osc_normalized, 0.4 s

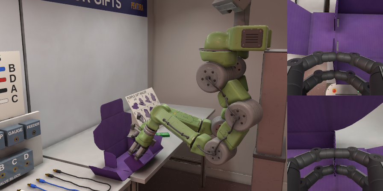R 584 -119 68, 68 0 -73, 1 -100 0, 0, tips 19 -6 126, 18 5 126, -18 6 133, -18 -8 133. L 455 127 92, 49 0 -87, -1 -100 -1, 0, tips 18 8 131, 18 -5 131, -18 -7 131, -18 5 131. Base. Camera -128 1230 635, 43 -88 -20, -90 -44 0

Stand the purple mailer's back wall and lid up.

[0.000, 0.000, 0.000, 0.000, 0.000, 0.000, 1.00, 0.000, 0.000, 0.000, 0.000, 0.000, 0.000, 0.000, 0.000, 0.000, 0.000, 0.000, 0.000, 0.233, -0.004, -0.017, 0.003, 0.170, 0.001, 0.99, 0.000, 0.000, 0.000, 0.000, 0.000, 0.000, 0.000, 0.000, -0.006, 0.000, 0.007, -0.002, 0.000, 0.000, 0.000]
